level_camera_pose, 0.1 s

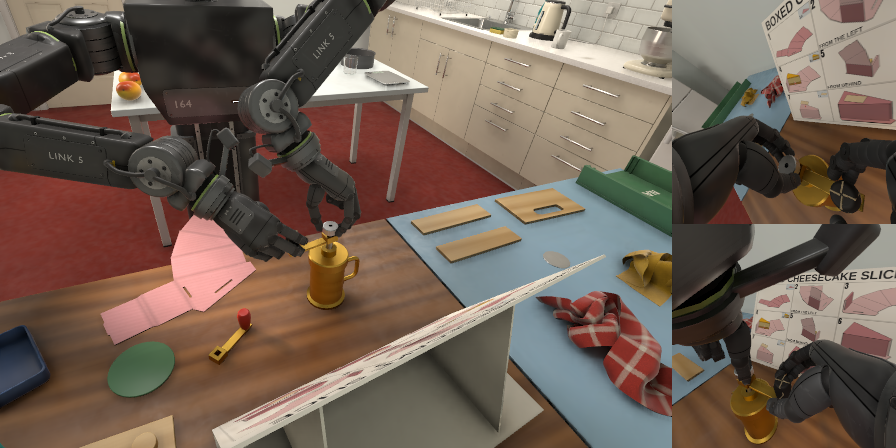R -43 359 445, 55 71 44, 63 0 -78, 23, tips 13 22 105, 20 57 105, 5 58 105, -8 34 56, -18 33 51. L 15 355 473, 0 100 -1, -100 0 10, 18, tips 12 -23 105, 20 -53 105, 6 -54 105, -9 -36 47, -18 -35 43. Base. Camera 1316, 4 59 80, 100 -7 0
R489590361555571544563500422023t500500500i500500500m500500500r500500500l500500500 L504589368500600499400500510018t500500500i500500500m500500500r500500500l500500500 B500500500

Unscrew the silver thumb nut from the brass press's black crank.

Rt499500500i500500501r500501500l500501500 L504589368500600500401500510004t500498500i500501500m500501500r501501500
